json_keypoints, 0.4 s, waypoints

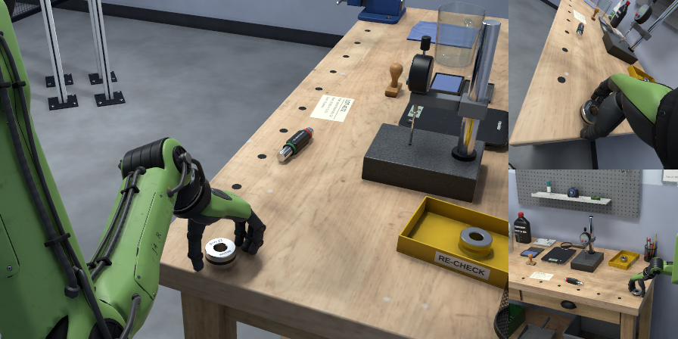R 343 -292 17, 0 0 -100, 89 -45 0, 67, tips 15 6 125, 21 87 126, 4 88 125, -12 88 122. Camera -297 -626 605, 78 34 -52, 40 -92 0
{"arm": {"points": [343.2, -291.8, 137.1, 304.4, -271.9, 17.2, 381.5, -311.1, 17.0], "thumb": [14.8, 6.0, 124.5], "index": [21.2, 87.4, 125.9], "middle": [3.7, 87.6, 125.4], "ring": [-12.4, 88.0, 121.7]}}

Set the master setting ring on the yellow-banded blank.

{"arm": {"points": [343.1, -292.3, 137.2, 308.3, -274.3, 17.3, 377.4, -309.4, 17.0], "thumb": [14.8, 11.0, 124.5], "index": [21.2, 84.4, 125.9], "middle": [3.7, 82.6, 125.4], "ring": [-12.4, 83.0, 121.7]}}
